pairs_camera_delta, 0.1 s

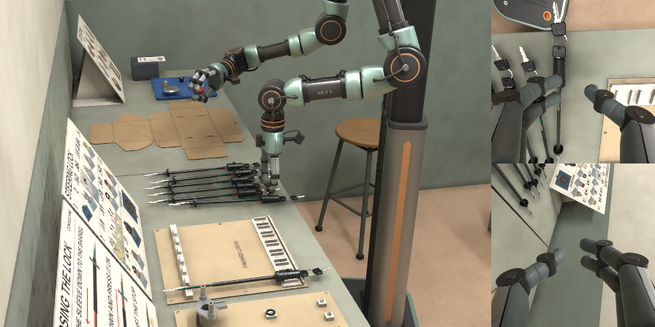R -152 -216 1964, -53 52 -67, 0 -79 -61, 16, tips 0 -17 145, 12 16 147, -12 16 146. L 67 47 1684, -1 91 40, 14 40 -91, 27, tips 0 22 146, 12 -21 146, -12 -22 146. Base. Camera 804, 1 -91 -41

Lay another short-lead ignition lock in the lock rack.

R: position x=+0 y=+0 z=+0 grip=+1 thumb thumb_x=+0 thumb_y=+0 thumb_z=+0 index index_x=+0 index_y=+0 index_z=+0 middle middle_x=+0 middle_y=-1 middle_z=+0 | L: position x=-2 y=+0 z=+22 rotation rx=+0.0 ry=+0.4 rz=+0.1 grip=-1 thumb thumb_x=+0 thumb_y=-1 thumb_z=+0 index index_x=+0 index_y=+0 index_z=+0 middle middle_x=+0 middle_y=+0 middle_z=+0 | base forward=+0 left=+0 turn_left=+0.0
